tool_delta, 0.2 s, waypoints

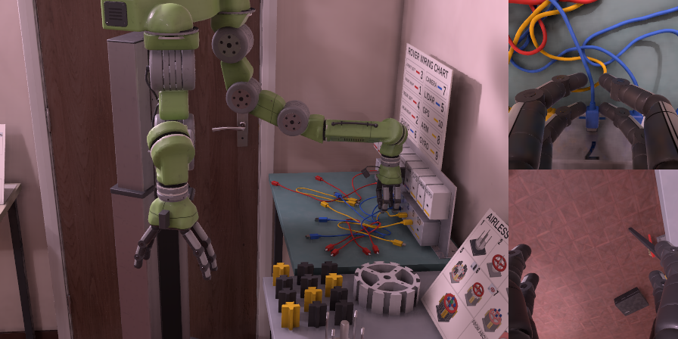R -153 654 1141, 0 100 0, 96 0 -29, 126, tips 18 -74 147, 18 74 147, -18 74 147, -18 -74 147. L 436 868 1890, 2 100 0, -8 0 100, 11, tips 18 13 147, 18 -14 147, -18 -15 147, -18 15 147. Base. Camera 918, 0 37 93, 100 -1 0

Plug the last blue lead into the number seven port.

R500500500500500500500 L500500500500500500491t500495500i500505500m500500499r500499500 B500500500
